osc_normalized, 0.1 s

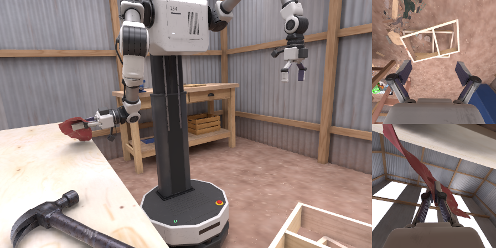R 214 -559 869, 0 -100 -8, 95 2 -30, 2. L 563 249 981, 0 0 -100, 0 100 0, 96. Camera 1146 -615 1035, -84 49 -22, 51 86 -6

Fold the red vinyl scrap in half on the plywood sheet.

[0.005, -0.005, -0.027, 0.003, -0.167, -0.013, 0.96, 0.000, 0.000, 0.000, 0.000, 0.000, 0.000, -1.00]
